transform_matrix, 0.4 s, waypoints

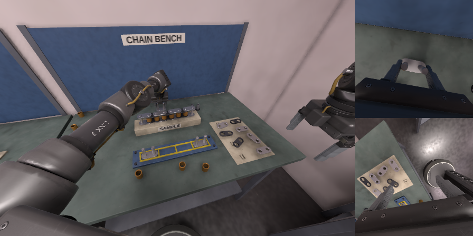R 448 -332 231, 0 0 -100, -98 -18 0, 110. L 800 280 42, 36 13 -93, 34 -94 0, 60. Base. Camera 133 17 533, 74 15 -66, 20 -98 0
right matrix: 0.176 -0.984 0.001 0.448 -0.984 -0.176 0.002 -0.332 -0.002 -0.002 -1.000 0.231; gripper: 0.110
left matrix: 0.869 0.343 0.357 0.800 0.317 -0.939 0.131 0.280 0.380 0.000 -0.925 0.042; gripper: 0.060
base: 0.000 0.000 0.000

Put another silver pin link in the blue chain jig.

left matrix: 0.869 0.343 0.357 0.761 0.317 -0.939 0.130 0.257 0.380 0.000 -0.925 0.158; gripper: 0.050
